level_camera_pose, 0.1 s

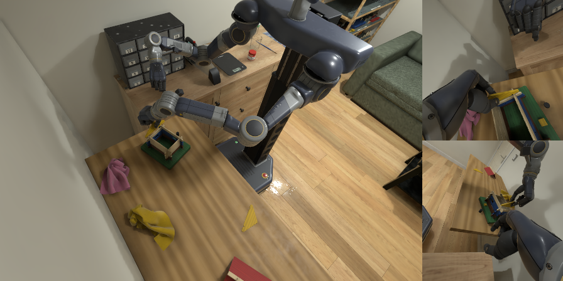R -181 771 836, 4 99 -15, 23 -16 -96, 21, tips 15 22 124, 15 72 126, 6 43 74, -10 40 66, -21 39 60. L -192 756 604, 0 100 0, 86 0 -51, 0, tips 15 -36 124, 17 -51 125, 7 -44 71, -10 -41 63, -22 -39 57. Base. Camera 904, 7 82 57, 100 -8 0
R455693459504599485523484404021t500500500i500500500m500500500r500500500l500500500 L452689401500600500586500449000t500500500i500500500m500500500r500500500l500500500 B500500500

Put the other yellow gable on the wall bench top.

L452688401t501496499i501505498
